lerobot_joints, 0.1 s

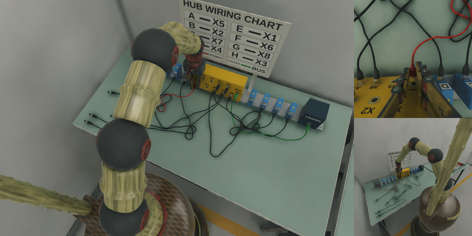R joints -9 36 31 72 0 41 9, 685 99 937, 0 0 -100, 1 100 0, 14. Torso joints 339. Base. Camera 76 -202 1923, 37 27 -89, 44 -89 -9
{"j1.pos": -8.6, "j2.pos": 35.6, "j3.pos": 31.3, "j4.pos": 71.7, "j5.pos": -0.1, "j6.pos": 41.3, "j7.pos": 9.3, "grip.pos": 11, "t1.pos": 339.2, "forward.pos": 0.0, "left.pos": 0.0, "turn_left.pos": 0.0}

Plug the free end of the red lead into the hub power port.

{"j1.pos": -8.5, "j2.pos": 36.3, "j3.pos": 30.9, "j4.pos": 70.9, "j5.pos": -0.1, "j6.pos": 41.6, "j7.pos": 9.2, "grip.pos": 5, "t1.pos": 339.2, "forward.pos": -0.1, "left.pos": 0.0, "turn_left.pos": 0.0}
